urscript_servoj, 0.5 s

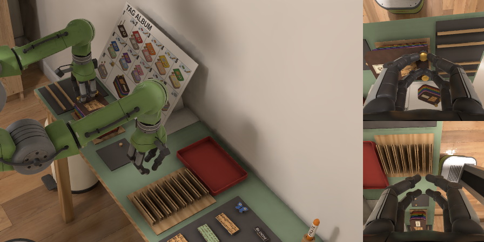R joints 1 -26 85 44 135 128 -50, 475 -203 159, 0 0 -100, -100 -7 0, 8, tips 19 -12 146, 18 12 146, -18 12 147, -18 -12 147. L joints 3 -18 60 55 41 -120 -54, 475 221 81, -1 0 -100, 4 100 0, 12, tips 19 13 146, 18 -15 146, -18 -4 146, -18 6 146. Torso joints 790. Base. Camera -12 -1001 1239, 43 58 -70, 84 -53 8
servoj([0.0165, -0.4596, 1.4759, 0.7668, 2.3512, 2.2284, -0.8783]) # right
rq_move(239) # right
set_thumb([0.019, -0.012, 0.146]) # right
set_index([0.018, 0.012, 0.146]) # right
set_middle([-0.018, 0.012, 0.147]) # right
set_ring([-0.018, -0.012, 0.147]) # right
servoj([0.0581, -0.3101, 1.0511, 0.9526, 0.7160, -2.0982, -0.9506]) # left
rq_move(231) # left
set_thumb([0.019, 0.013, 0.146]) # left
set_index([0.018, -0.015, 0.146]) # left
set_middle([-0.018, -0.004, 0.146]) # left
set_ring([-0.018, 0.006, 0.146]) # left
set_torso([0.790])
set_base([0.000, 0.000, 0.0000])

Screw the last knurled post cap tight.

servoj([0.0169, -0.4600, 1.4766, 0.7665, 2.3510, 2.2293, -0.8792]) # right
servoj([0.0164, -0.3154, 0.9505, 1.1029, 0.7514, -2.1602, -1.9795]) # left
rq_move(255) # left
set_thumb([0.019, -0.001, 0.140]) # left
set_index([0.018, 0.004, 0.138]) # left
set_middle([-0.018, 0.015, 0.136]) # left
set_ring([-0.018, -0.012, 0.136]) # left
set_base([0.000, 0.000, -0.0002])
